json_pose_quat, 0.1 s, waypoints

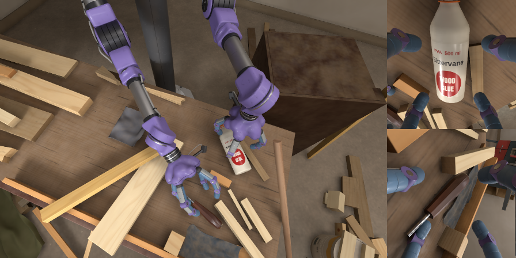R 891 -128 794, 83 22 -51, 53 -59 61, 106, tips 0 -63 179, 62 0 179, 0 63 178, -63 0 179. L 750 86 842, 7 0 -100, -65 76 -5, 116, tips 0 68 179, 68 0 179, 0 -68 179, -67 0 179. Camera 922 -193 1500, -38 19 -90, 40 92 3
{"right": {"position": [0.891, -0.128, 0.794], "rotation": [0.128, 0.753, 0.434, 0.477], "gripper": 0.106, "thumb": [0.000, -0.063, 0.179], "index": [0.062, 0.000, 0.179], "middle": [0.000, 0.063, 0.178], "ring": [-0.063, 0.000, 0.179]}, "left": {"position": [0.750, 0.086, 0.842], "rotation": [0.032, -0.346, 0.938, -0.014], "gripper": 0.116, "thumb": [0.000, 0.068, 0.179], "index": [0.068, 0.000, 0.179], "middle": [0.000, -0.068, 0.179], "ring": [-0.067, 0.000, 0.179]}}

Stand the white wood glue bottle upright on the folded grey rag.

{"right": {"position": [0.893, -0.130, 0.793], "rotation": [0.128, 0.751, 0.433, 0.481], "gripper": 0.092, "thumb": [0.000, -0.052, 0.179], "index": [0.051, 0.000, 0.179], "middle": [0.000, 0.053, 0.179], "ring": [-0.052, 0.000, 0.179]}, "left": {"thumb": [0.000, 0.068, 0.178]}}
